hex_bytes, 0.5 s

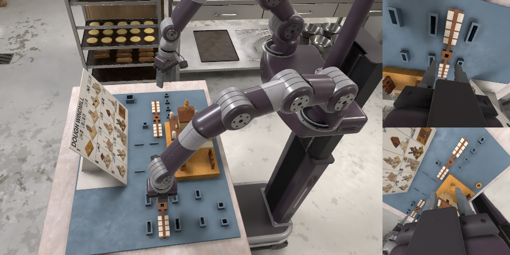R -75 736 907, -12 99 -3, 58 9 81, 46. L -60 919 490, -3 99 14, -99 -1 -13, 46. Base. Camera 1914, 3 74 67, 100 -5 0

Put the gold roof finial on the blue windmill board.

4B16A05548458DD398838800800800800800800837800800800
